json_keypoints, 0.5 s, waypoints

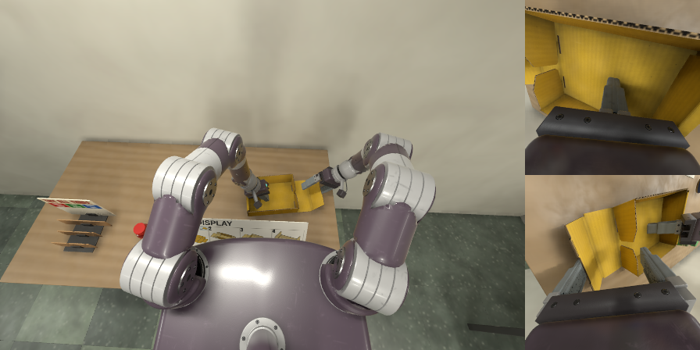R 441 -203 72, -7 61 -79, -9 79 61, 94. L 420 -4 15, 4 -41 -91, -9 91 -41, 0. Base. Camera 5 0 917, 51 1 -86, 3 -100 0
{"right": {"points": [449.2, -275.9, 166.8, 446.6, -247.8, 37.0, 436.1, -158.2, 106.7]}, "left": {"points": [415.0, 45.3, 124.1, 418.8, 5.1, 10.6, 420.6, -13.0, 18.9]}, "base": [0.0, 0.0, 0.000]}

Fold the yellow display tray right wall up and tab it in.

{"right": {"points": [445.5, -233.4, 180.9, 444.7, -219.2, 48.8, 433.5, -122.7, 108.5]}, "left": {"points": [413.8, 44.4, 112.2, 416.9, 5.3, -1.6, 418.8, -12.9, 6.4]}, "base": [-0.1, 0.0, 0.000]}
